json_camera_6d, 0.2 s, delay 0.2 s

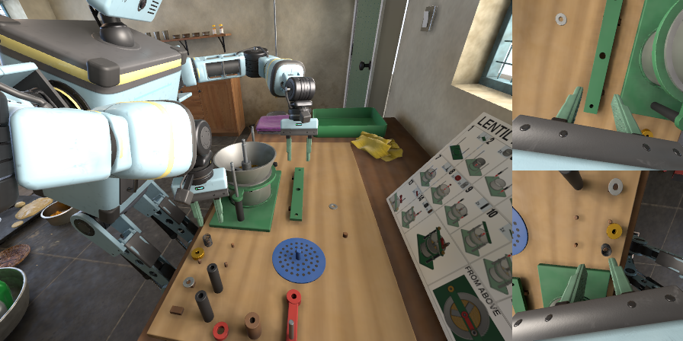R -110 114 544, 9 85 52, -99 15 -8, 36. L 138 -44 742, 4 96 29, -98 -3 22, 48. Base. Camera 1265, -9 -85 -52
{"right": {"position": [-0.110, 0.114, 0.544], "rotation": [0.145, 0.509, -0.849, -0.985, 0.155, -0.076], "gripper": 0.036}, "left": {"position": [0.138, -0.044, 0.742], "rotation": [-0.217, 0.288, -0.933, -0.975, -0.027, 0.218], "gripper": 0.048}, "base": [0.000, 0.000, 0.000]}

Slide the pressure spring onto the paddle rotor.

{"right": {"position": [-0.125, 0.147, 0.555], "rotation": [0.145, 0.508, -0.849, -0.985, 0.155, -0.076], "gripper": 0.036}, "left": {"position": [0.138, -0.043, 0.742], "rotation": [-0.217, 0.289, -0.933, -0.976, -0.028, 0.218], "gripper": 0.048}, "base": [0.000, 0.000, 0.000]}
